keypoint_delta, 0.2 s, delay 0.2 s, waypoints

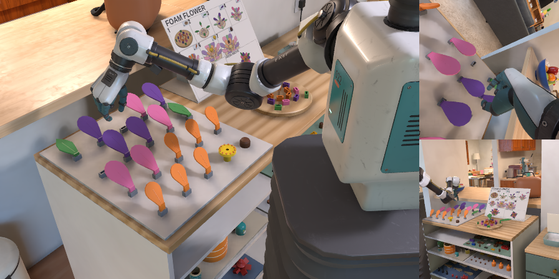R -274 631 991, -8 94 32, -63 20 -75, 16, tips 15 25 124, 15 68 125, 7 43 74, -10 40 66, -21 39 59. Base. Camera 774, -1 59 81, 100 2 0

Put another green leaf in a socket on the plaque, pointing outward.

R500500501502499502497501496t499499500i501500500m500501500r500500499l500500499 B505504522
